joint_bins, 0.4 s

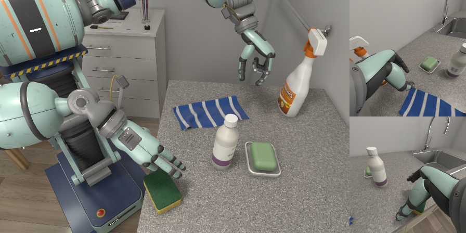R joints 87 17 -86 86 -127 55 -92, 651 90 90, 5 49 -87, 100 0 6, 96, tips 15 -12 123, 24 101 126, 6 106 125, -10 40 66. L joints -44 118 40 88 98 -42 48, 634 424 158, 12 -32 -94, -94 -34 0, 18, tips 15 -23 124, 16 -70 125, 6 -43 74, -10 -41 66. Torso joints 378. Camera 915 -92 531, -56 45 -70, 63 78 0

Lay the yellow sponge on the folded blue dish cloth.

121 140 134 130 119 129 157 255 128 128 128 128 128 128 128 128 128 128 128 128 128 128 128 128 128 128 128 49 128 128 128 128 128 128 128 128 128 128 128 128 128
